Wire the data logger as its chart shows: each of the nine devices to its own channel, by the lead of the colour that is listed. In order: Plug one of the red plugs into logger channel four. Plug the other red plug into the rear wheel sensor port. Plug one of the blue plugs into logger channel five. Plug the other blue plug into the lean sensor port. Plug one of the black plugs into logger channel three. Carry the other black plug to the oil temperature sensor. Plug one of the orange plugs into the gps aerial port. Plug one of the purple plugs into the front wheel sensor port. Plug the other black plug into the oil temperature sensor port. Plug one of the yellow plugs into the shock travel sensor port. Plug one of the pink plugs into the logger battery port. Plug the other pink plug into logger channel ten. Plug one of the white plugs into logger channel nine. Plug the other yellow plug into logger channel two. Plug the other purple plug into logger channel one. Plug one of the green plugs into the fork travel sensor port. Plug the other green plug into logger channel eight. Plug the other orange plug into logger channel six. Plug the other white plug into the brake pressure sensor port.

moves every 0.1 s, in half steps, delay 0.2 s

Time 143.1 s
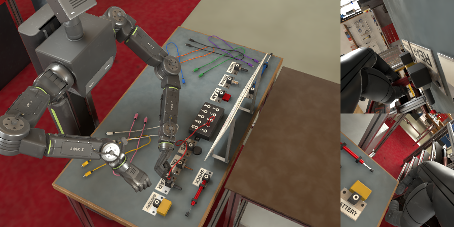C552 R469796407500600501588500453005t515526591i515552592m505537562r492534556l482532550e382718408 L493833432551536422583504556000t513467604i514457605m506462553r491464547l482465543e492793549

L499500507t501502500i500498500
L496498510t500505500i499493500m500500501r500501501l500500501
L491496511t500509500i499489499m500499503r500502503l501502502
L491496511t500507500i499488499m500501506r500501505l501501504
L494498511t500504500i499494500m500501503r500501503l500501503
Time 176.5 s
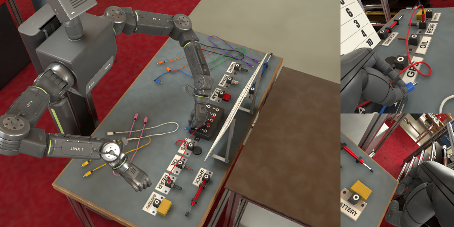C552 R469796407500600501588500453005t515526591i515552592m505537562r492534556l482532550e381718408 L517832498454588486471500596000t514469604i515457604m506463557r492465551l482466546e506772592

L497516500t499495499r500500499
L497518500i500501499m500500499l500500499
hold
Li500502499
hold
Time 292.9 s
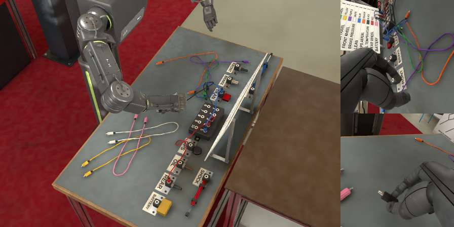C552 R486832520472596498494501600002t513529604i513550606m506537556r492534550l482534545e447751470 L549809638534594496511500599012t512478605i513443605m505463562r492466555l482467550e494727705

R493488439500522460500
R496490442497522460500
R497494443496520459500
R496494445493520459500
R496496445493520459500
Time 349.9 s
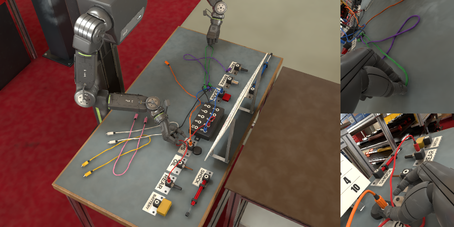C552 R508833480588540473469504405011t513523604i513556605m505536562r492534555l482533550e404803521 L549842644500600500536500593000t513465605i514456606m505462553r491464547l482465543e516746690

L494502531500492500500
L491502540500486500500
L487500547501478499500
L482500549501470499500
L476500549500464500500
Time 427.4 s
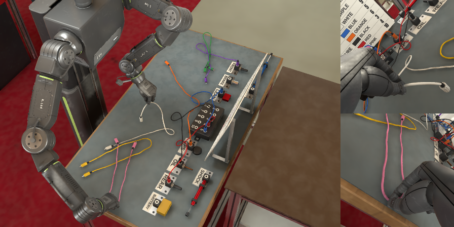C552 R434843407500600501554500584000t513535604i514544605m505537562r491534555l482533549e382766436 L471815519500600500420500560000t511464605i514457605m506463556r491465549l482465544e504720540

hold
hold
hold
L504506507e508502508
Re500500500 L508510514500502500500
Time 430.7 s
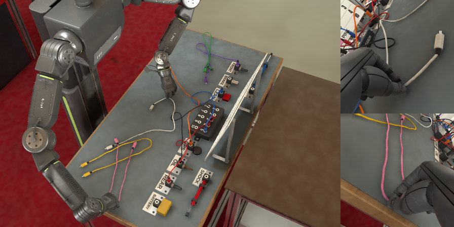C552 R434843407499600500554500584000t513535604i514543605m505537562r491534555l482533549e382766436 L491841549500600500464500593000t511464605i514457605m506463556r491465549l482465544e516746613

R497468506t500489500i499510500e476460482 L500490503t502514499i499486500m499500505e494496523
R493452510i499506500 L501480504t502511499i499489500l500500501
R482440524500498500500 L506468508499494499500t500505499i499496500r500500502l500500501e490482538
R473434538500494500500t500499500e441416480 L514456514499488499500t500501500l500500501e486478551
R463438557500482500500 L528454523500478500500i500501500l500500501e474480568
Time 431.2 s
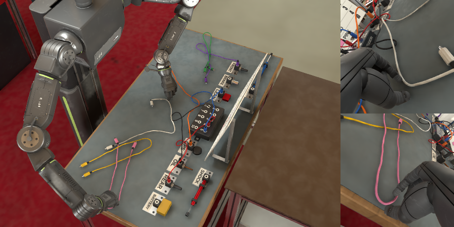C552 R434836408499600500554500584011t513522604i513556605m505537562r491534555l482533550e376757433 L491839549500600500464500593013t513478604i513443605m505463562r491465553l482466548e515746618

R456448569501470499500 L541460533500468500500r500501501l500500501e465484578
R455462573503462500500 L551472537500460500500e459492575
R455474571503458500500 L555482538500456500500l501501501e460498565
R457484565503456500500 L558488541499456499500
R460490562503454500500 L558490541499456499500
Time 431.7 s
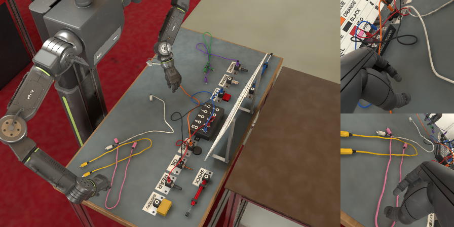C552 R426825421499600499539501592012t513522604i513556605m505537563r491534555l482533550e367738429 L499830555500600500445500583013t513479605i513443605m505463562r491466555l482466549e508743632

R463498559503454500500 L561494541499454499500
R463502557500456500500 L562498540500454500500
R462504555500456500500 L561498538500454500500
R462504552500456500500 L559496537500454500500
R465508552503456500500 L562496537501454499500
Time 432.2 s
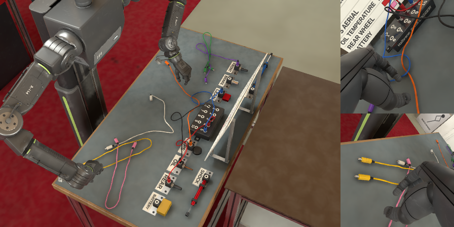C552 R417823434500600499506501600012t513522604i513556605m505537563r491534555l482533550e367730428 L513828563500600500420500560013t513478605i513443605m505463562r491466556l483467550e504741639

R466512551501456501500 L562498537501456499500
R469516554501456501500 L559500540501456499500e501488501
R470518555500456500500 L558500541500456497500
R469524557500458500500 L561500541500456497500
R466530557500460500500 L561504538500458500500
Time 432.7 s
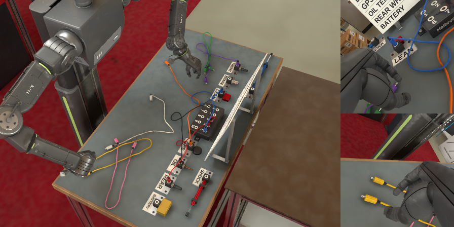C552 R410825446500600500472500596012t513522604i513556605m505537563r491534555l482533550e366731428 L526827572500600500404500530013t513478605i513443605m505463562r491466556l483467550e504740640

R470536552500466500500 L555514533500464500500
R476538544500474500500 L545522526500472500500
R484534533500484500500 L531528514501482499500
R490526521 L518528507501490499500
R494516511 L508522503
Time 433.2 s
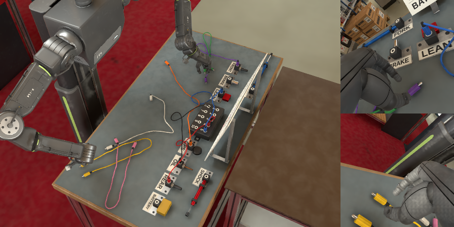C552 R404832457500600500448500586012t513522604i513556605m505537563r491534555l482533550e364740431 L538829579500600500400500502013t513478605i513443605m505463562r491466555l483467550e505741638

R497510506
hold
hold
hold
hold
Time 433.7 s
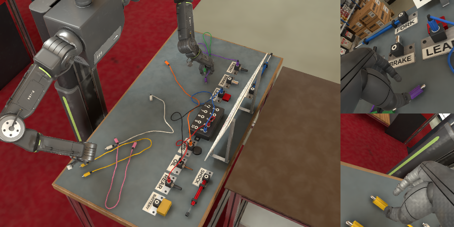C552 R403835459500600500447500585012t513522604i513556605m505537563r491534555l482533550e364743432 L540833579500600500400500499013t513478605i513443605m505463562r491466555l483467550e505742637

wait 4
R497508500t500501500
R497516500
R499528501
R499534501
R500534503500502500500
R499530501
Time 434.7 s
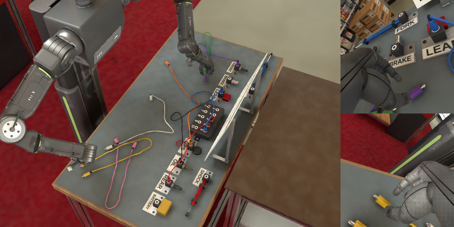C552 R403838459500600500447500585011t513522604i513556605m505537563r491534555l482533550e363746433 L540833579500600501400500500013t513478605i513443605m505463562r491466555l483467550e505742637

R499524501
R500518500
hold
R500506500
hold
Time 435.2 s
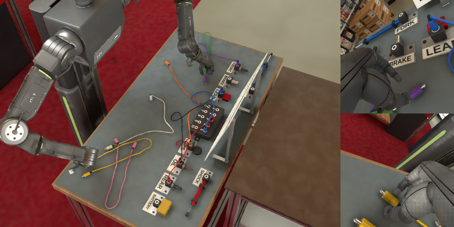C552 R403843459500600500447500585011t513523604i513556605m505537563r491534555l482533550e363750435 L540833579500600500400500500013t513478605i513443605m505463562r491466555l483467550e505742637

Rt500502500i500497500
Rt500504500i500495500
hold
Rt500504500i501494500
R500506500t500504500i501493500
Rt500504500i501493499
Rt500504500i501491499
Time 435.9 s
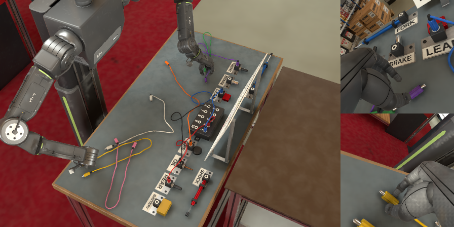C552 R403843459499600500447499585006t513527604i513554606m505537562r491534555l482533550e363751435 L540833579500600500400500500013t513478605i513443605m505463562r491466555l483467550e505742636

Rt500504500i501491499
Rt500503499i501493498
R501506499494500506500t500505498i501490497m500500497r500500498l500500498
R503506500489500514500l501500498e516514496
R503508503484500524500t501510498i502491498r500500498e525526497 Le504496499
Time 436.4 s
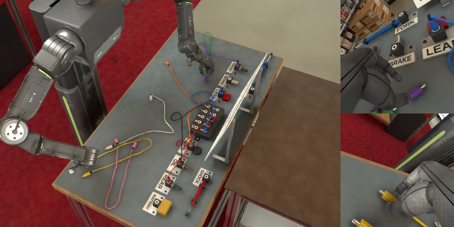C552 R403842459499600500448500585002t513529605i513551607m505537562r491534555l482533550e363751435 L540832579500600501400500500013t513478605i513443605m505463562r491466555l483467550e505742637

R504504504482500530500t500509498i501491498m500500497r500500498l501500498e535526493
R506506506480500534500r500500498e557518483
R506506506477500537500e579506472
R504506504477500537500i502491497m500500498r500501498l500501499e593496466
R503508503477500534500e596494469
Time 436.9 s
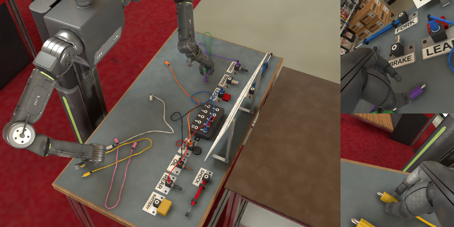C552 R403843459482598490447499585002t513528605i513549606m505537558r491534552l483533547e369755434 L540833579500600501400500500013t513478605i513443605m505463562r491466555l483467550e506742636

R501508501480500531500e589494476
R499506499483500525500e578496485
R496506499490500518500
hold
R496504499499500504500
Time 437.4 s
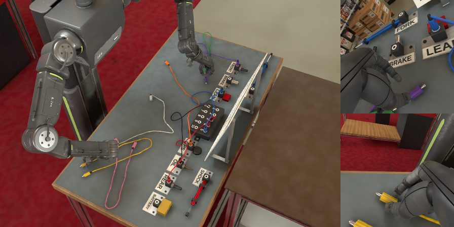C552 R404843459460588475447500585002t514528605i514548606m505537556r491535550l482534546e389755428 L540833579500600500400500500013t513478605i513443605m505463562r491466555l483467550e506742636

hold
hold
R499494499e503488494
R504482496
R517462494501502496500e507462484
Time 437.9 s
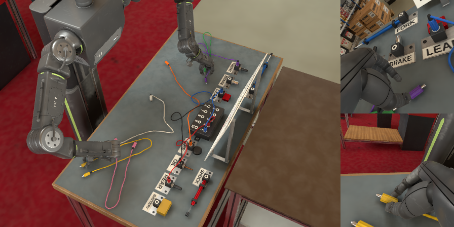C552 R404843459456586473447500585002t513528605i514549606m505537556r491535550l482534546e392755428 L540833579500600500400500500013t513478605i513443605m505463562r491466555l483467550e506742636

R534448492504502493500e510450482
R557436489509506486500e511444480
R575434487513508482500t502509497r500500499l500500499
R589434485514514477500e511446483
R596436483516518473500e516442484
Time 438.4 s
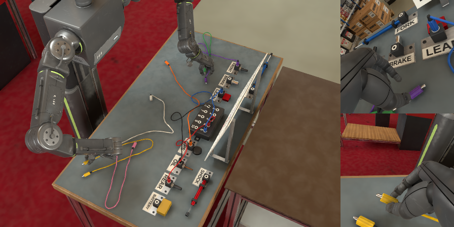C552 R411833457461589476449500586002t512528605i514548606m505537556r491535550l482534546e393745424 L540833579500600500400500500013t513478605i513443605m505463562r491466555l483467550e506742636

R599440480514522469500e514440486
R599446478514524466500
R600454479516526465500
R600462482514526463500
R598470487511526463500
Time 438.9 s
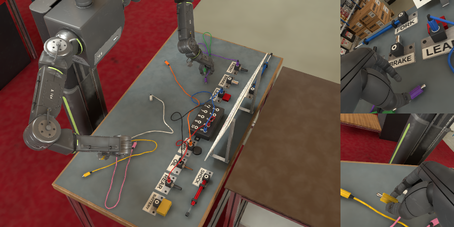C552 R431820454476597489460500592002t513528605i514548606m505537556r491535550l482534545e395736422 L540833579500600501400500500013t513478605i513443605m505463562r491466555l483467550e506742636

R592476490510528462500
R589480490510528462500
R586484487507528462500
R586488485504528462500
R586492485503528460500
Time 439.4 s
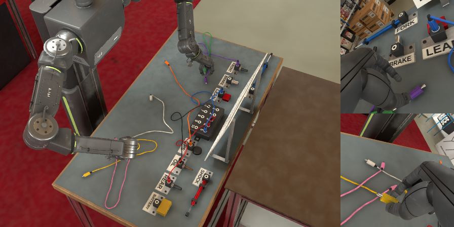C552 R453813451503600501479500598002t513528605i514548606m505537556r491535550l482534545e395735422 L540833579500600501400500500013t513478605i513443605m505463562r491466555l483467550e506742636

R582492486503530460500t503509498
R579492489500530460500
R578496493499530462500e503504500
R578498496497528460500
R576500494494528460500
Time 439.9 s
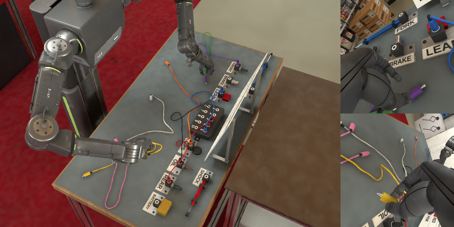C552 R473810448531595500501500600002t514528605i514548606m505537556r491535550l482534545e395736422 L540833579500600501400500500013t513478605i513443605m505463562r491466555l483467550e506742636

R574502494494530460500
R574502494492530460500
R574504494490530462500
R575506496489530463500
R576510494487530465500
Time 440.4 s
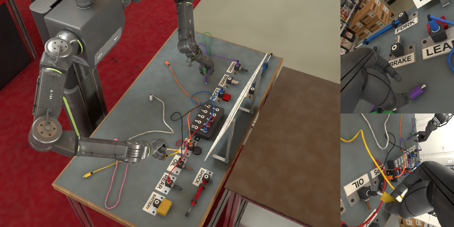C552 R493809445557581485525500597002t514528605i514548606m505537556r491535550l482534545e399740423 L540832579500600500400500500013t513478605i513443605m505463562r491466555l483467550e506742637

R576512494486530463500
R576516492485530465500e564508510
R579522489482530465500
R583530487480528469500t500509498e583524524
R589548487483524475500
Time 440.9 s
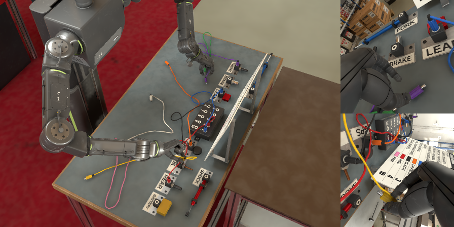C552 R511810442570562464546499589002t514528605i514548606m505537556r491535550l482534545e410744425 L540832579500600501400500500013t513478605i513443605m505463562r491466555l483467550e506742636

R591562489486518480500
R571574492
R547578496496506493500e551566554
R523568497 L497500500
R508552500
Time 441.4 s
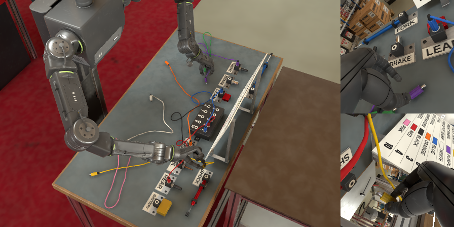C552 R528819439572547449558500582002t514528605i514548606m505537556r491535550l482534545e423755432 L540833579500600501400500500013t513478605i513443605m505463562r491466555l483467550e506742636

R500532500500500500500
hold
hold
hold
hold
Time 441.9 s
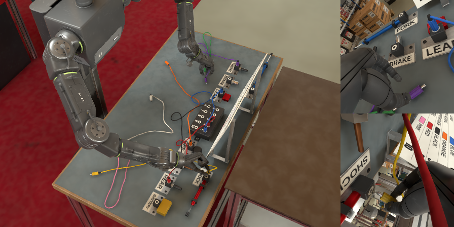C552 R531828438572546448559500581002t514528605i514548606m505537556r491535550l482534545e429761438 L540832579500600500400500500013t513478605i513443605m505463562r491466555l483467550e506742636

R501506499
R506510497
R506512497
R503512497
R500512500
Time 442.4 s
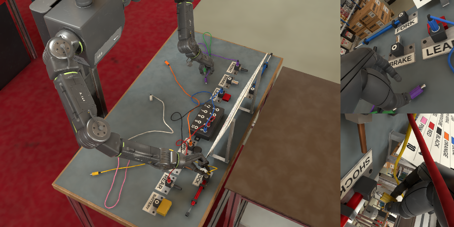C552 R532830438572546448558500581002t514528605i514548606m505537556r491535550l482534545e430761439 L540832579500600500400500500013t513478605i513443605m505463562r491466555l483467550e506742636

R497512500
hold
R497506500
R496504501
R494502503
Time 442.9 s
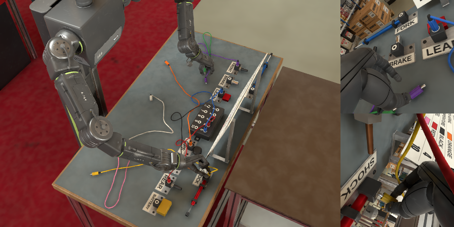C552 R532831438572546448558500581002t513528605i514548606m505537556r491535550l482534545e431762440 L540832579500600500400500500013t513478605i513443605m505463562r491466555l483467550e506742636

R492502503
R490500504
R490500504
R492502503
R494502503t503509497
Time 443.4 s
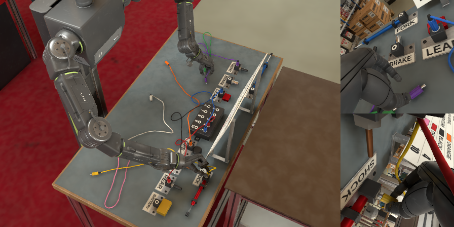C552 R531831439572546448559500581002t512528605i514548606m505537556r491535550l482534545e430762440 L540833579500600500400500500013t513478605i513443605m505463562r491466555l483467550e506742636

hold
R496504501
hold
hold
hold
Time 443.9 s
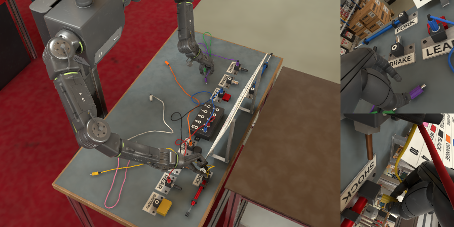C552 R531831439572546448559500581002t513528605i514549606m505537556r491535550l482534545e429763439 L540833579500600500400500500013t513478605i513443605m505463562r491466555l483467550e506742636

R496504499
R494504497
hold
R496506499
hold
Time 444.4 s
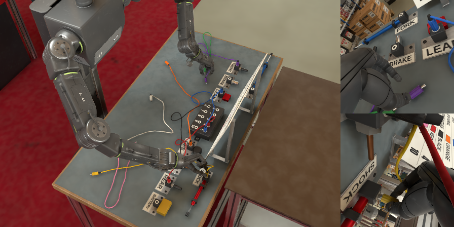C552 R530831439572546448559500581002t513528605i514549606m505537556r491535549l482534545e429763439 L540833579500600500400500500013t513478605i513443605m505463562r491466555l483467550e506742636

hold
hold
R496506499t504513496i502487495
R496508499t504519493i503481492m500500499
R496514499t504520492i503479491m500500498r500501498l500501499
R496518499
